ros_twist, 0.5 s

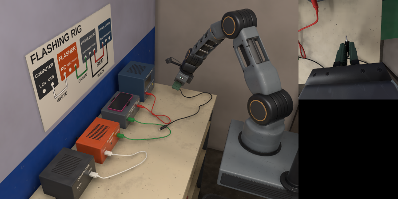R 476 -301 78, 40 0 -92, 1 -100 0, 10. Base. Camera 161 939 871, 29 -77 -57, -94 -35 0

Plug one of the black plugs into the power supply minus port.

twist: {linear: {x: 0.122, y: 0.028, z: -0.045}, angular: {x: 0.00, y: 0.00, z: 0.00}}
gripper: {position: 0.000}
cmd_vel: {linear: {x: 0.000, y: 0.000}, angular: {z: 0.000}}
